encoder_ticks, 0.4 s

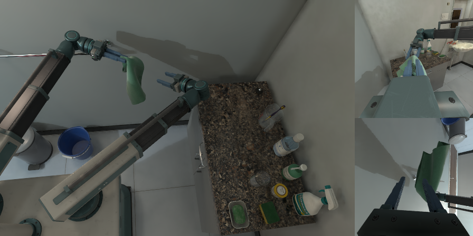R joints 53 106 105 63 -95 -93, 574 -516 1187, 65 60 -46, -68 73 0, 48. L joints -24 168 162 84 -90 -90, 626 -342 1269, -40 -91 -11, -92 40 0, 8. Torso joints 808. Camera -75 -443 2075, 43 -12 -90, -11 -99 7
2652,106,105,2761,965,994,48,1779,168,162,2999,1027,1023,8,808

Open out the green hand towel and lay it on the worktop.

2621,111,109,2749,904,963,47,1789,174,168,3016,961,1017,4,808
